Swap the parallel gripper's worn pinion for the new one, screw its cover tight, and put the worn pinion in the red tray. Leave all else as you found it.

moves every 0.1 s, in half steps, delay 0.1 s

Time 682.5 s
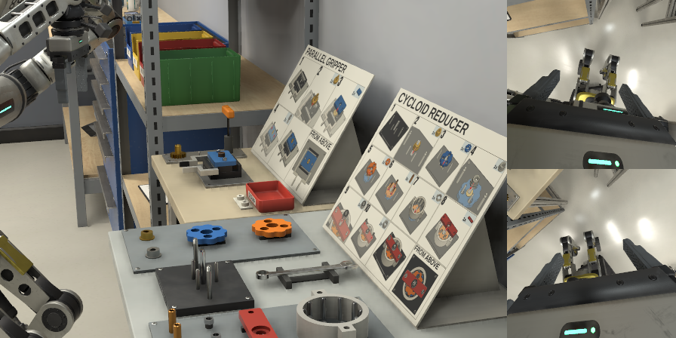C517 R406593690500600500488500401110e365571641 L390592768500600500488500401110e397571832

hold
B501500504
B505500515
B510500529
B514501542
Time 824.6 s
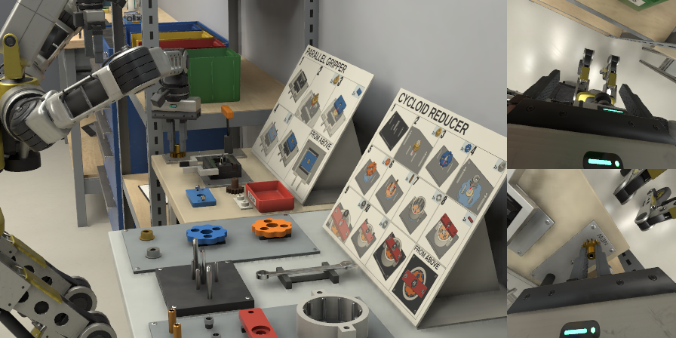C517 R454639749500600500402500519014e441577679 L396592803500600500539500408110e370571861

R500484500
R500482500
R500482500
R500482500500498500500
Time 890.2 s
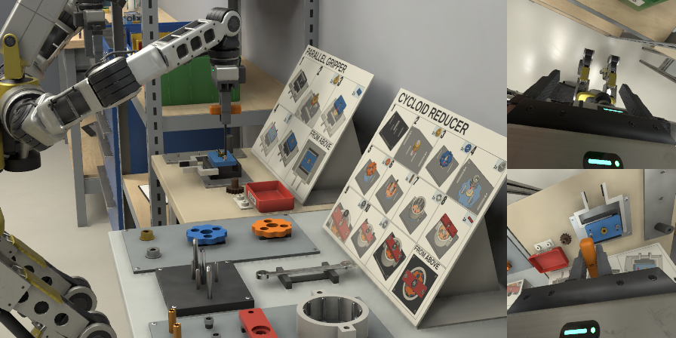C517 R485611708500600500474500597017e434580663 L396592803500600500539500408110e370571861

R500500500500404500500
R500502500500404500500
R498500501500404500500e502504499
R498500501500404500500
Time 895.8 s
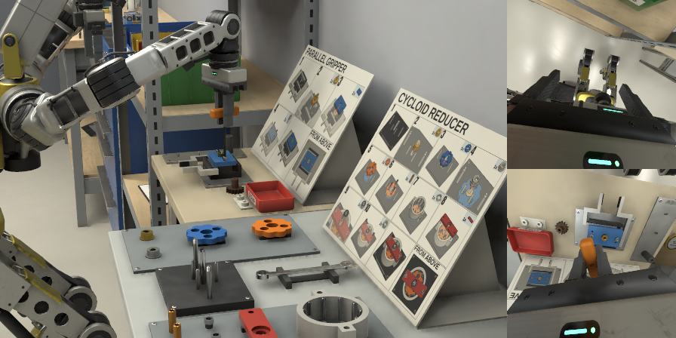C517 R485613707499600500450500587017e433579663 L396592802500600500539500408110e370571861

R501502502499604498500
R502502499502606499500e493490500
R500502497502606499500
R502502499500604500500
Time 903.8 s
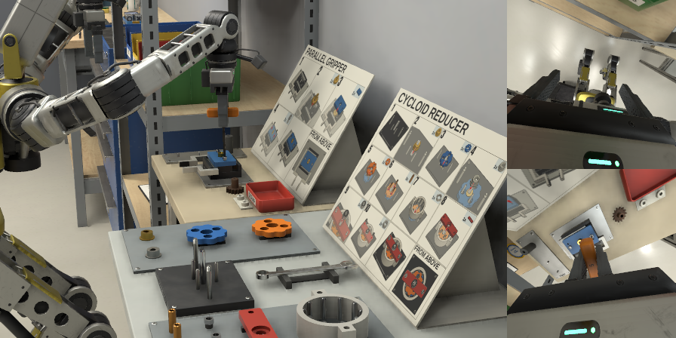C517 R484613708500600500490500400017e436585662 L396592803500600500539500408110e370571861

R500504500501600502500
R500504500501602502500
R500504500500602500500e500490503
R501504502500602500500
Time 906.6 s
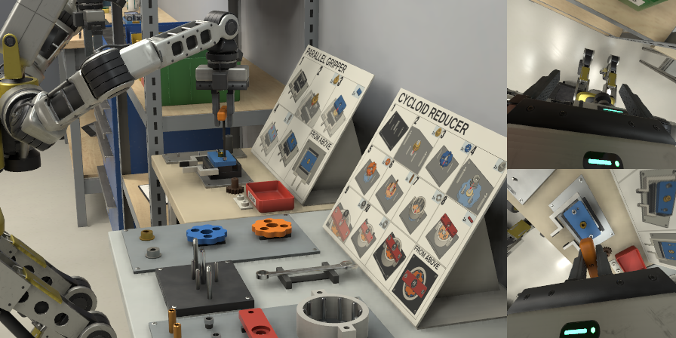C517 R485613707500600499599499489017e430576663 L396592803500600500539500408110e370571861

hold
R500502500
hold
R500498500
R500496500
R500492500
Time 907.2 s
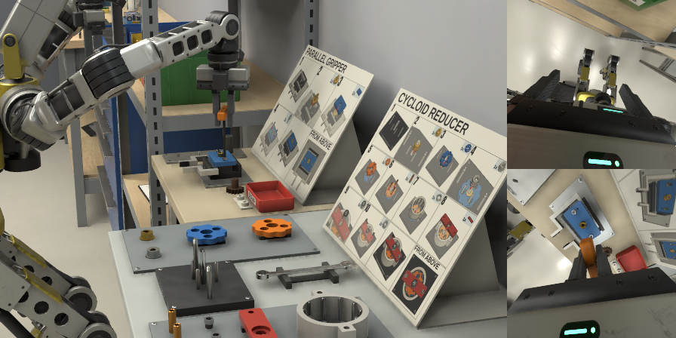C517 R485613707500600500599500488017e431576663 L396592803500600500539500408110e370571861

R498490501
hold
R500496500
R502498499500494500500
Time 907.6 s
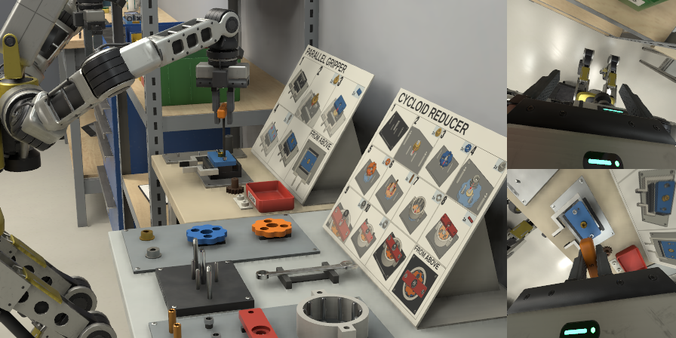C517 R484612707500600500599500488017e431575663 L396592803500600500539500408110e370571861

R502498499500482500500
R502500499500458500500
R501500502500436500500
R501500502500414500500e502504499
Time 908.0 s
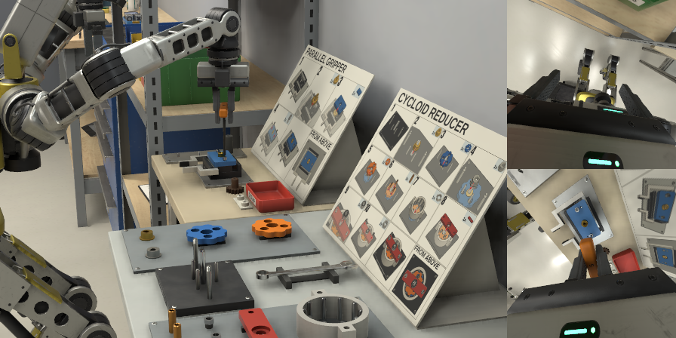C517 R485612707500600500599500512017e431576663 L396592803500600500539500408110e370571861

R501500502500400500500
R501500502500396500500
R503502500500394500500
R502502499502394499500e503508498
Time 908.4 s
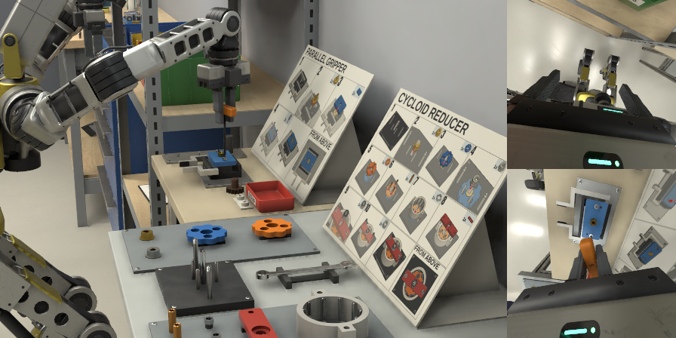C517 R485612708500600500572500570017e432577663 L396592803500600500539500408110e370571861

R500500500500394500500
R500498503500394500500
R500500503500394500500
R498500501500394500500e503506498
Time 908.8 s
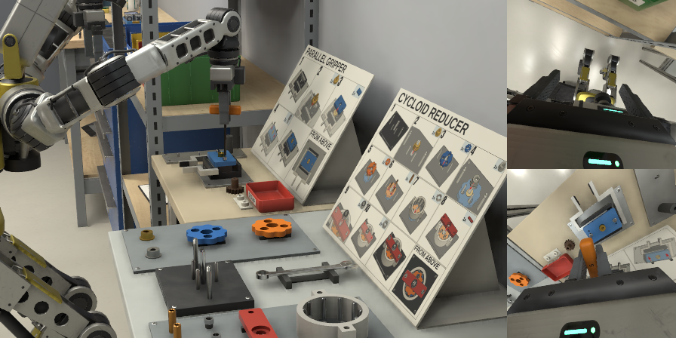C517 R485612708500600500499500600017e433579663 L396592803500600500539500408110e370571861

R498500501500394500500
R500500503500394500500
R498502501500392500500
R498500501500392500500e499504498
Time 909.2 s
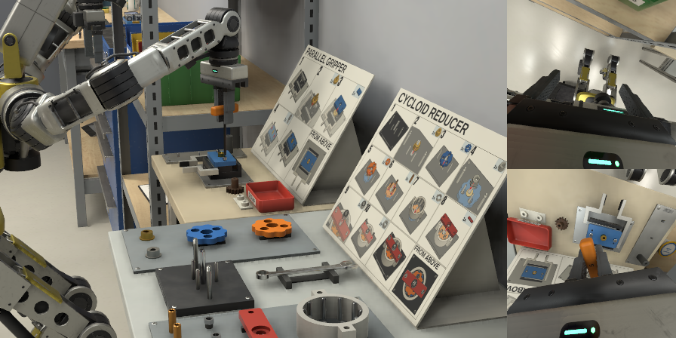C517 R485612708500600500420500560017e435582663 L396592803500600500539500408110e370571861

R498500501500394500500
R498498501500394500500
R499500498500394500500
R500500497501394502500e502504499
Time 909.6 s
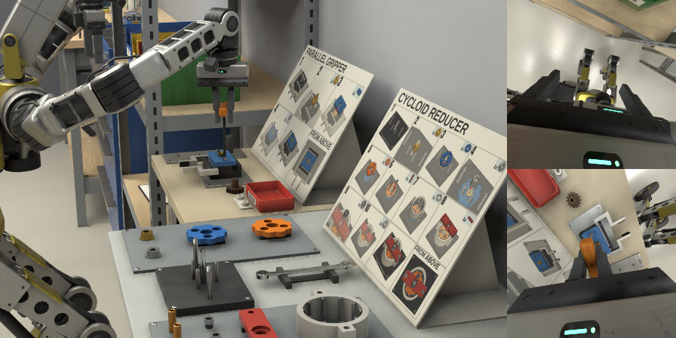C517 R485612708500600500402500482017e435584663 L396592803500600500539500408110e370571861

R499500498501394502500
R498500501500394500500
R497500500499394498500e499502498
R499500498500394500500e494492499
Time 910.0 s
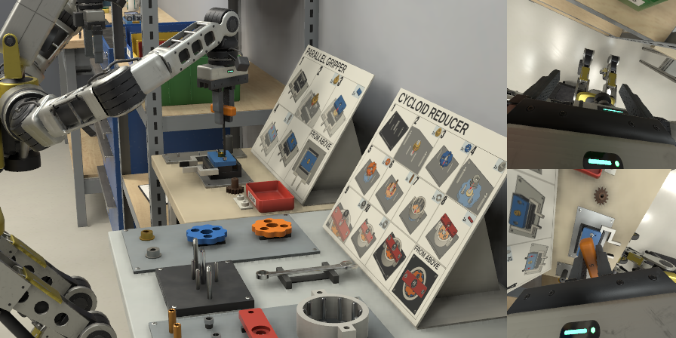C517 R484612708500600500445500416017e436584662 L396592803500600500539500408110e370571861

R499498498500394500500
R500498500500404500500
R500500497500418500500
R500502497500438500500e500500500
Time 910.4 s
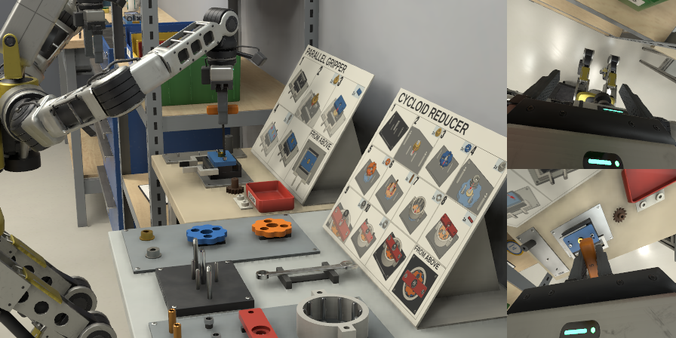C517 R484612708500600500518500402017e436585662 L396592803500600500539500408110e370571861

R502502499500458500500
R502502499500480500500
R502502499500494500500
hold
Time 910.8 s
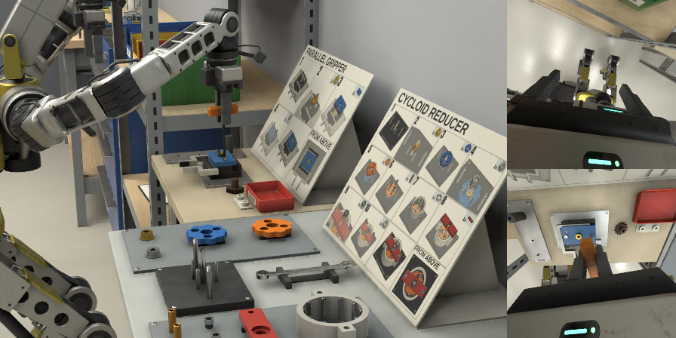C517 R484612708500600500543500410017e436585662 L396592803500600500539500408110e370571861

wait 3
R499502498
hold
R500502500
R498504501
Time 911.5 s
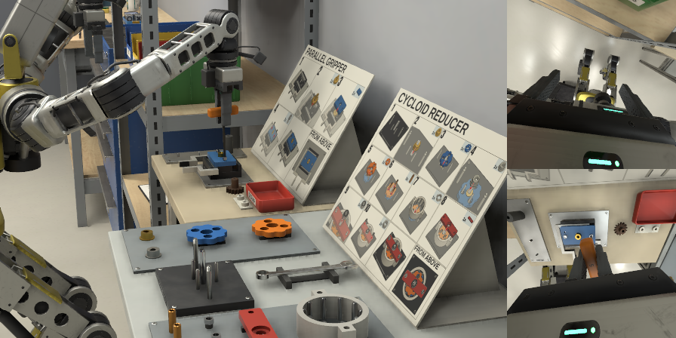C517 R484612707500600500543500410017e435585662 L396592803500600500539500408110e370571861

hold
R500504500
R500504500
R500504500
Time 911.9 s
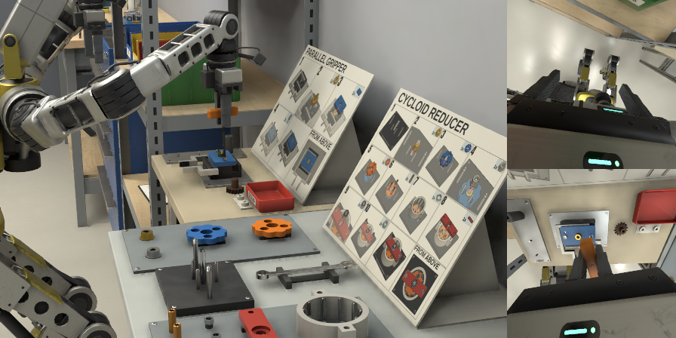C517 R484613707500600500543500410017e435585662 L396592803500600500539500408110e370571861

R500504500
hold
hold
R501504502498506501500
R500504500498514501500
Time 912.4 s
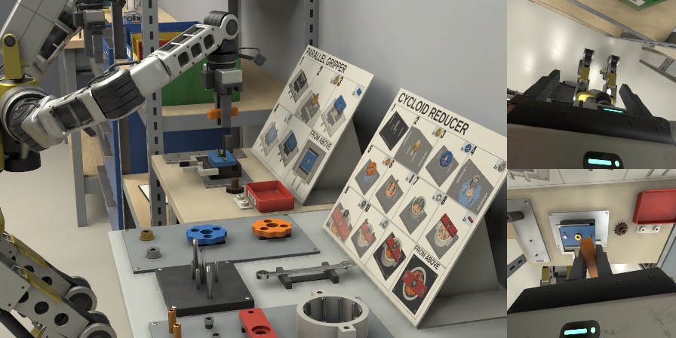C517 R484613707500600500542500409017e436585662 L396592803500600500539500408110e370571861

R499504498500528500500
R500504500500542500500
R500504497501556502500
R500504497501570502500
